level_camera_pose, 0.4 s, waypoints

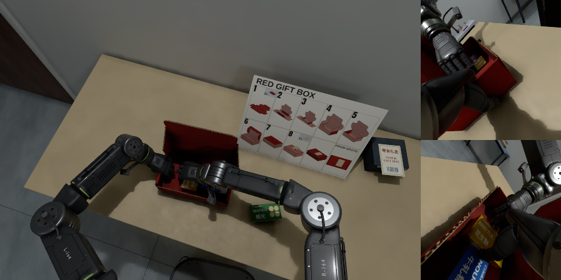R -67 991 275, 2 98 18, -98 -2 22, 49, tips 13 8 105, 18 70 105, 3 70 106, -11 70 102, -23 67 91. L -170 1013 295, 0 100 0, -95 0 31, 3, tips 13 -32 104, 18 -48 104, 4 -48 103, -10 -48 104, -23 -48 92. Base. Camera 1027, 0 92 39, 100 0 0
R483748319502598518402498522049t500500500i500500500m500500500r500500500l500500500 L458753324500600500405500531003t500500500i500500500m500500500r500500500l500500500 B500500500

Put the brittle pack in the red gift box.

R483748319502598517402498522056t500497500i500503500m500504500r500504500l500504500 L457753324500600500405500531000t503471484i498518491m500506498r500506497
